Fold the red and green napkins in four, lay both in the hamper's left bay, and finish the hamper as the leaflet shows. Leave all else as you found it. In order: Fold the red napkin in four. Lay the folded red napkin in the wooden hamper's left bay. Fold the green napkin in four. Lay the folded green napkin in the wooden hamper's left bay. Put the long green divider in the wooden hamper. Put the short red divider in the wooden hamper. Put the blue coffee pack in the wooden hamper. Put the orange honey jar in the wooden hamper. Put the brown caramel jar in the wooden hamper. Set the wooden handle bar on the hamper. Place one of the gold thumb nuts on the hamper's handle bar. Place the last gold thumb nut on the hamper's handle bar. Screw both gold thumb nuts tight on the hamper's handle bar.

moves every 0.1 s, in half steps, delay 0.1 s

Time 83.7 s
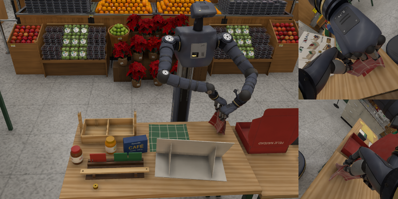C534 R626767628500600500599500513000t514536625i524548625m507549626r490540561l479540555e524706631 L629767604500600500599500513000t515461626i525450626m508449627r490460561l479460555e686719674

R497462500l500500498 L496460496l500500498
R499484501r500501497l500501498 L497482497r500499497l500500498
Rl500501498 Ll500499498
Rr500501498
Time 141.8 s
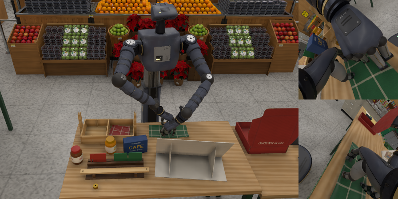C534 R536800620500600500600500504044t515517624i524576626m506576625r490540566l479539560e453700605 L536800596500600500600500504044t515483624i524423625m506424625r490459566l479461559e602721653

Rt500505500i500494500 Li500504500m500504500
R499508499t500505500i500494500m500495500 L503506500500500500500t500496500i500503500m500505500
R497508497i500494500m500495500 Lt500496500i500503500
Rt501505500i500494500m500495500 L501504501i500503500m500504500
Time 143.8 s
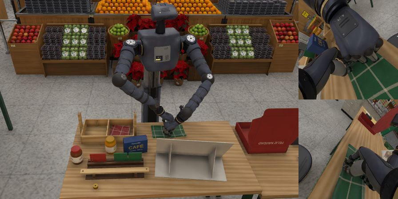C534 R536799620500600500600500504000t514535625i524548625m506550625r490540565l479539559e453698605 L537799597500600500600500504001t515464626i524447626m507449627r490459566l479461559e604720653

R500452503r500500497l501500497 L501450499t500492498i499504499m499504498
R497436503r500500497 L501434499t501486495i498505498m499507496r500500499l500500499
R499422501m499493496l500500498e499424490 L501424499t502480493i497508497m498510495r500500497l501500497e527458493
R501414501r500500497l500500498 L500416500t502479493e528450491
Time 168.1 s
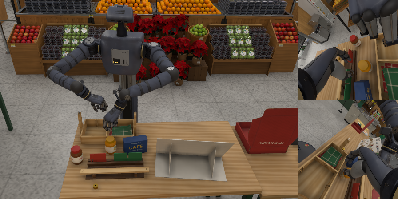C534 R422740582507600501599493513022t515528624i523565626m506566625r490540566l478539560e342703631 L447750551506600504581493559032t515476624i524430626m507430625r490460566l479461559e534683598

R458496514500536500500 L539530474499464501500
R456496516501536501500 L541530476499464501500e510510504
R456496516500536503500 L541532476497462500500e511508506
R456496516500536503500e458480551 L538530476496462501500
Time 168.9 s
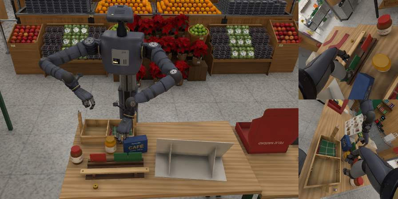C534 R403739588505600498591495460022t515528624i523565626m506566625r490540566l478539560e323698653 L463763540502600503537497593032t515477624i524429626m507430625r490460566l479461559e538689600

R458494514501536501500 L534528474497464500500
R455494514501536501500 L537528474497462500500
R455496514501536501500 L537530477497464500500
R458496514501536501500 L530526481497470500500
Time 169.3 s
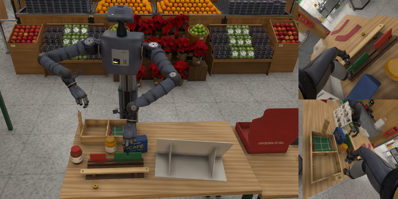C534 R394738591503600498577496437022t515528624i523565626m506566625r490540566l478539560e318694663 L471768534501600502510498599032t515477624i524429626m507430625r490460566l479461559e537694601

R459498516501536501500 L523518486497478500500
R458498514501536501500
R456496516501536501500 L504502499
R455494514501536501500
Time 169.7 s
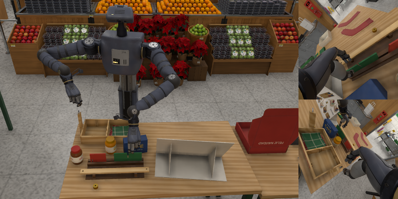C534 R385737594502600498558497418022t515528624i523565626m506566625r490540566l478539560e314691673 L476773531500600500494500600032t515477624i524429626m507430625r490460566l479461559e536697601

R456496513501536501500
R456496513501536501500
R456494513501536501500
R458494514501536501500
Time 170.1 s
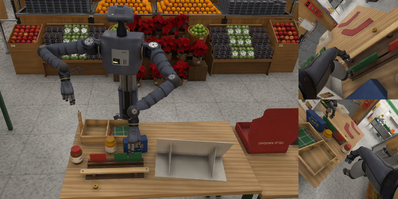C534 R375736597501600499534498406022t515528624i523565626m506566625r490540566l478539560e313688681 L476773531500600500494500600032t515477624i524429626m507430625r490460566l479461559e536697601

R459496513501534501500
R466498512501528501500
R475500509501522501500
R489500506
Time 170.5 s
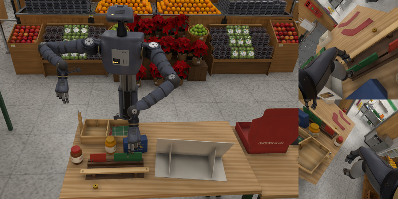C534 R366735600500600499510499400022t515528624i523565626m506566625r490540566l478539560e312685687 L476773531500600500494500600032t515477624i524429626m507430625r490460566l479461559e536697601

hold
hold
R500500500
L500502500
L499514499e491500497
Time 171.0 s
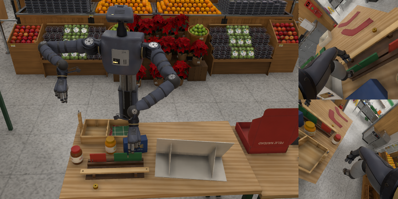C534 R365735601499600500505500400022t515528624i523565626m506566625r490540566l478539560e312684688 L476773531500600500494500600032t515477624i524429626m507430625r490460566l479461559e536697601

L497530497
R500500500 L497542497
L496548499
L497538500
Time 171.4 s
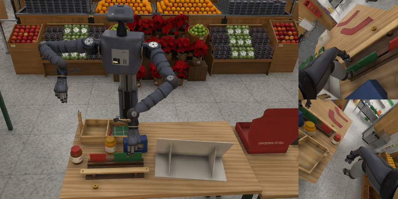C534 R365735601499600500505500400022t515528624i523565626m506566625r490540566l478539560e312684688 L476778531500600500494500600032t515477624i524429626m507430625r490460566l479461559e534699601

L501524501
L501512501
L500504500
hold
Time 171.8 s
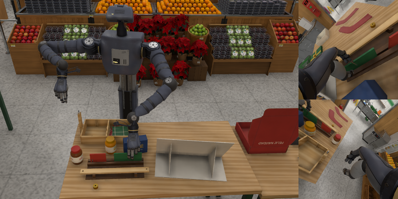C534 R365735601499600500505500400022t515528624i523565626m506566625r490540566l478539560e312684688 L475784531500600500494500600032t515477624i524429626m507430625r490460566l479461559e532702601

hold
Lt500496500i500505500m500504500
Lt500495500i500506500m500505500
Lt500495500i500506500
Lt500496500i500506500m500505500
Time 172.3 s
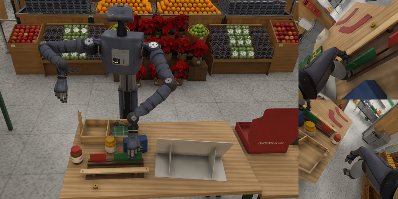C534 R365735601499600500505500400022t515528624i523565626m506566625r490540566l478539560e312684688 L475784530500600500494500600026t515474624i524433626m507432625r490460566l479461559e532703601

Lt500496500i500506500m500505500
Lt500496500i500506500m500505500
Lt500496500i500507499m500505500
Lt500496500i500507499m500505500
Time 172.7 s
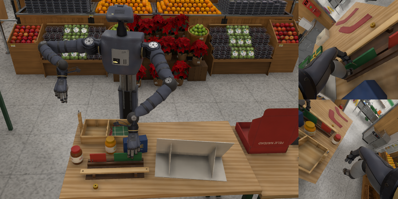C534 R365735601499600500505500400022t515528624i523565626m506566625r490540566l478539560e312684688 L475784530500600500494500600015t515469624i524440626m507438625r490460566l479461559e532703601

Lt500496500i500506500m500505500
Lt500496500i500504500m500505500
Lt500496500i499504500m500505500
Lt500501500i499501500m500505500
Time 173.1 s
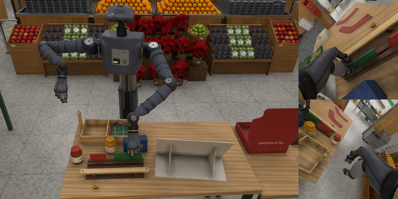C534 R365735601499600500505500400022t515528624i523565626m506566625r490540566l478539560e312684688 L475784530500600500494500600004t515465624i524447626m507444625r490460566l479461559e532703601

Lt501491497i498505498m499503498r500500499
Lt503475489i497513494m499509494r500500497l500499498
Lt505461479i495519490m498515490l501500497
Lt506459476i494521489m498517489r500500497l501499497
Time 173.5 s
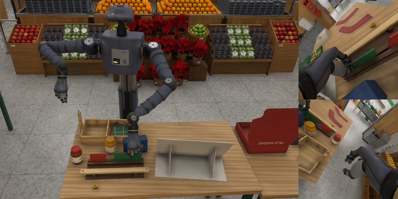C534 R365735601499600500505500400022t515528624i523565626m506566625r490540566l478539560e312684688 L475784530500600500494500600000t515463624i524448625m506448624r490460565l478461559e532703601

Li493521489r500500497l501499497
L499492501t505461477i493522489r500500497
L500480500r500500497l500500498
L500462500r500500497l500500498
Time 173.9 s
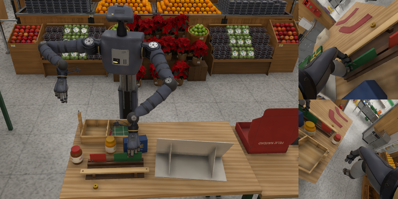C534 R365735601499600500505500400022t515528624i523565626m506566625r490540566l478539560e312684688 L475784530500600500494500600000t516462623i524448626m507448624r490460561l479460555e532702601

L500450500e513470496
L500448500i493522488r500499497l500499498e513466496
L501456501
L500474500
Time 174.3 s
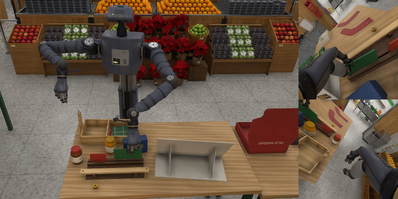C534 R365735601500600500505500400022t515528624i523565626m506566625r490540566l478539560e312684688 L475775530500600500494500600000t515462623i524449626m507448624r491460558l479460553e535697600

Lr499499499l500499499
hold
hold
R487506504500494500500 L490486510500506500500m497518489r500498499l500500499
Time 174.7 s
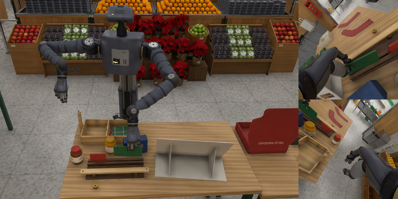C534 R365735601499600500505500400022t515528624i523565626m506566625r490540566l478539560e312684688 L475771530500600500494500600000t515462623i524449625m507448624r490459557l478458552e535695600

R473516507500486500500 L478470523500516500500
R458526512501476499500 L465450536500526500500
R448530516501470499500 L456440544500532500500
R451526513500474500500 L451440547500534500500
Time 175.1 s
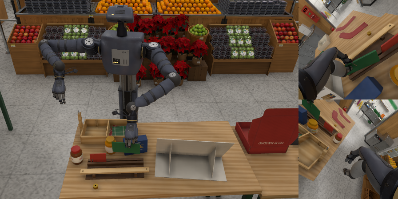C534 R360739602500600500515500401022t515528624i523565626m506566625r490540566l478539560e312682693 L471766534501600500505500600000t515462623i524449625m507448624r490457556l478458551e538693601

R463516509497482500500 L449448543500534500500e503466497
R482508504499490501500 L448468541501536501500
R494502500500496500500 L449486543503536500500
L448496544503536500500
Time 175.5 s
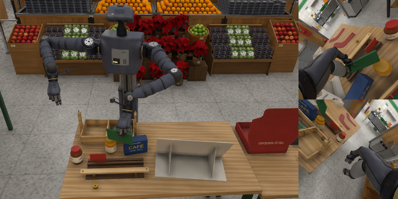C534 R352742604500600500529500404022t515528624i523565626m506566625r490540566l478539560e312678699 L460755544501600499530500595000t515462623i524449625m507448624r490457556l478458551e539686600

L447496543500536500500
R501500501 L447498543500536500500
L447500546501536501500e480494492
L447502546501536501500
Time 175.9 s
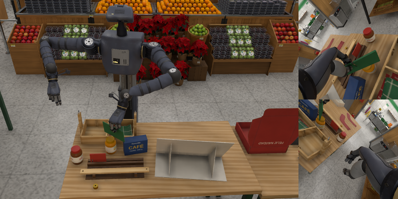C534 R352743604500600500530500404022t515528624i523565626m506566625r490540566l478539560e312678698 L449754553501600500554499584000t515462623i524449625m507448624r490457556l478458551e536686599

L449500546500536500500
L449500546500536500500
L451500544499536501500
L449500546501536501500
